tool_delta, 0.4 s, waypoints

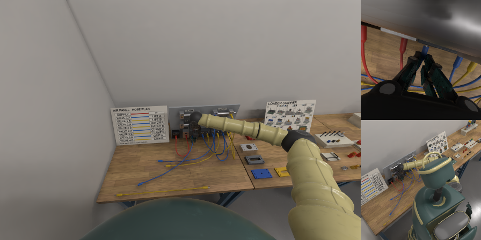R 95 724 569, -1 99 10, 100 0 8, 12. Head 6 43. Camera 811, 0 68 73, 100 0 0

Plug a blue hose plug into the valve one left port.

R507501501500501500488 E499500
